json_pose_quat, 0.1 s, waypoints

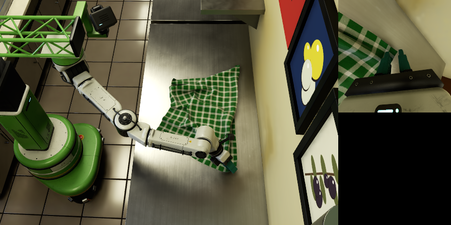R 1051 -352 930, 57 -28 -77, 51 -62 60, 24. Camera 871 -966 2339, -7 54 -84, 100 6 -5
{"arm": {"position": [1.051, -0.352, 0.930], "rotation": [0.251, 0.872, 0.358, 0.223], "gripper": 0.024}}

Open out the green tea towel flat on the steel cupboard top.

{"arm": {"position": [1.041, -0.342, 0.960], "rotation": [0.251, 0.871, 0.359, 0.221]}}
